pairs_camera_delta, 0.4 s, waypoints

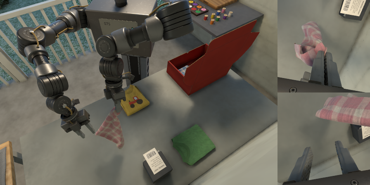R -239 190 758, 35 71 62, 90 -43 -1, 42. L -93 74 728, 5 83 56, 45 48 -75, 2. Base. Camera 1777, -5 -57 -82

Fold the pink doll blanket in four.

R: position x=-29 y=-9 z=+13 rotation rx=+9.5 ry=+11.4 rz=+9.5 grip=+4 | L: position x=+1 y=-21 z=-2 rotation rx=+3.3 ry=-0.2 rz=+5.3 grip=-2 | base forward=+0 left=+0 turn_left=+0.0
